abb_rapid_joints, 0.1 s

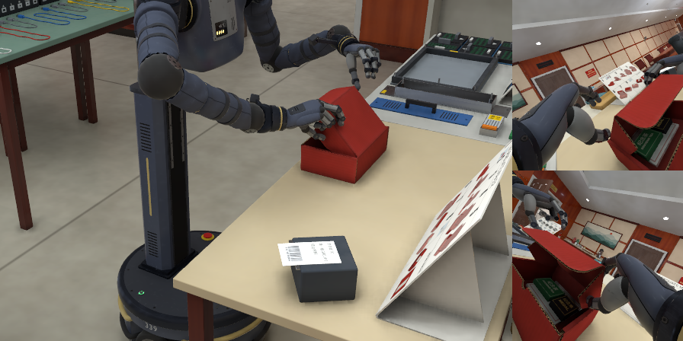R joints 80 54 -124 122 120 42 -41, 485 -72 932, 49 56 -67, 57 38 73, 45, tips 15 17 124, 24 77 126, 7 77 125, -10 40 66, -22 39 59. L joints -5 31 2 129 68 -42 -19, 480 158 993, 48 -53 -70, -61 37 -70, 57, tips 15 -10 124, 24 -82 126, 7 -82 126, -10 -41 66, -21 -39 60. Torso joints 700. Base. Camera 1098 -1535 1624, -44 77 -46, 87 50 1
T_ROB_R: MoveAbsJ [79.8,54.2,-124.0,122.1,119.8,42.1,-41.3], vmax, fine, tool0;
T_ROB_R: g_MoveTo 44.8;
T_ROB_R: Set_thumb [14.9,17.0,124.2];
T_ROB_R: Set_index [23.8,76.8,125.8];
T_ROB_R: Set_middle [6.6,76.9,125.4];
T_ROB_R: Set_ring [-9.9,40.4,66.0];
T_ROB_R: Set_little [-21.6,38.9,59.4];
T_ROB_L: MoveAbsJ [-4.7,31.0,2.1,128.7,68.1,-42.2,-19.5], vmax, fine, tool0;
T_ROB_L: g_MoveTo 57.0;
T_ROB_L: Set_thumb [15.1,-10.2,124.3];
T_ROB_L: Set_index [23.8,-82.4,125.9];
T_ROB_L: Set_middle [6.7,-82.1,125.6];
T_ROB_L: Set_ring [-9.8,-40.6,65.7];
T_ROB_L: Set_little [-21.2,-39.0,59.6];
Set_torso [700.2];
Set_base [0.0,0.0,0.0];

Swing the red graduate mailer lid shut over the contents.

T_ROB_R: MoveAbsJ [79.7,54.1,-124.0,122.0,119.7,42.1,-41.3], vmax, fine, tool0;
T_ROB_R: g_MoveTo 43.4;
T_ROB_R: Set_thumb [15.4,17.1,124.2];
T_ROB_R: Set_index [23.7,75.2,125.8];
T_ROB_R: Set_middle [7.4,77.2,125.7];
T_ROB_R: Set_ring [-9.9,40.6,65.8];
T_ROB_R: Set_little [-21.2,39.3,59.2];
T_ROB_L: MoveAbsJ [1.4,29.7,1.0,134.9,55.5,-53.3,-4.1], vmax, fine, tool0;
T_ROB_L: g_MoveTo 56.2;
T_ROB_L: Set_thumb [14.8,-10.5,124.4];
T_ROB_L: Set_index [23.8,-82.8,125.7];
T_ROB_L: Set_middle [6.8,-82.2,125.6];
T_ROB_L: Set_ring [-9.8,-40.5,65.0];
T_ROB_L: Set_little [-21.0,-39.0,59.7];
Set_base [0.0,-0.1,0.0];
